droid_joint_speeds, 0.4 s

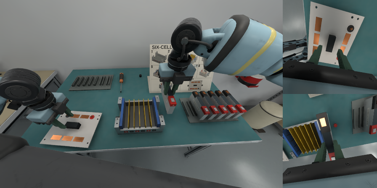R joints 123 22 -85 97 -81 98 -116, 476 -62 190, -1 -1 -100, 20 -98 0, 22. L joints 135 88 -111 137 91 -89 144, 323 368 95, -1 -1 -100, 100 8 -1, 46. Torso joints 422. Base. Head 9 48. Camera 184 12 479, 66 11 -74, 16 -99 0

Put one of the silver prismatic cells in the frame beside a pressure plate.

[0.08, -0.70, -0.04, -0.32, 0.05, -0.08, 0.37, 1.00, 0.00, 0.00, 0.00, 0.00, 0.00, 0.00, 0.00, 0.58, -0.001, 0.000, 0.000, 0.000, 0.00, 0.00]
